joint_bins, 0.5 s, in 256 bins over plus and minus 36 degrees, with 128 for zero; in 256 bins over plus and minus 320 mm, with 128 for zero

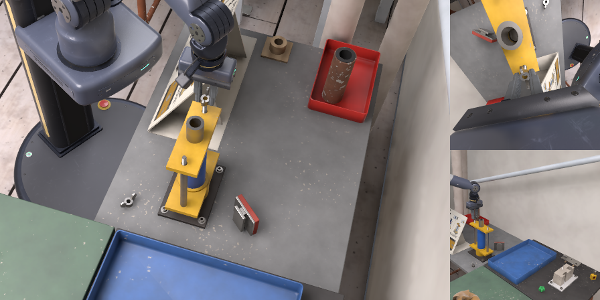R joints -4 21 90 0 70 -116, 464 27 1029, -1 0 -100, -87 -49 1, 20. Torso joints 490. Base. Camera 1044 -571 2080, -36 42 -83, 70 72 6

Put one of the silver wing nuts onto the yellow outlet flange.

128 131 132 128 121 128 3 128 128 128 128
